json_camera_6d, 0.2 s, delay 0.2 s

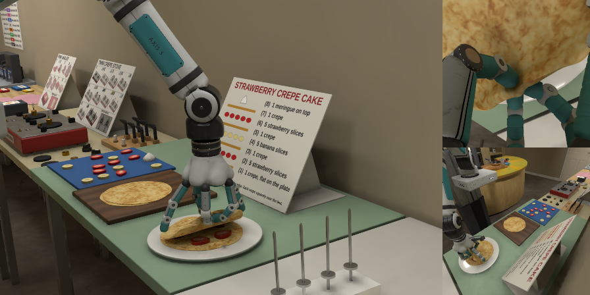R -22 155 1311, 5 96 26, 50 20 -84, 4, tips 0 -10 131, 93 -30 143, 8 7 133, -7 7 133, -93 -30 143. Base. Camera 544, -6 -96 -26
{"arm": {"position": [-0.022, 0.155, 1.311], "rotation": [0.866, -0.174, 0.469, 0.498, 0.203, -0.843], "gripper": 0.004, "thumb": [0.000, -0.010, 0.131], "index": [0.093, -0.030, 0.143], "middle": [0.008, 0.007, 0.133], "ring": [-0.007, 0.007, 0.133], "little": [-0.093, -0.030, 0.143]}, "base": [0.000, 0.000, 0.000]}

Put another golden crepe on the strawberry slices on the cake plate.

{"arm": {"position": [-0.018, 0.177, 1.310], "rotation": [0.866, -0.176, 0.468, 0.497, 0.198, -0.845], "gripper": 0.000, "thumb": [0.000, -0.009, 0.130], "index": [0.093, -0.030, 0.143], "middle": [0.004, 0.005, 0.130], "ring": [-0.004, 0.005, 0.131], "little": [-0.093, -0.030, 0.143]}, "base": [0.000, 0.000, 0.000]}
